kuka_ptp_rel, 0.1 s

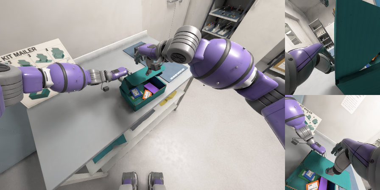R joints 78 37 -61 119 43 -66 37, 497 -1 1068, 21 17 -96, 77 58 27, 57, tips 15 11 124, 21 83 125, 4 83 125, -12 83 122. L joints 93 38 -116 73 37 18 49, 585 83 889, 23 -42 -88, -58 66 -47, 3, tips 15 -37 124, 21 -56 125, 4 -56 125, -12 -57 121. Torso joints 491. Base. Head 0 54. Camera 126 0 1373, 58 0 -81, 0 -100 0

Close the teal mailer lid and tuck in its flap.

R: PTP_REL {A1 0.29, A2 -0.70, A3 -0.16, A4 -1.00, A5 0.09, A6 -0.07, A7 -0.39}
R: GRIP(57.0)
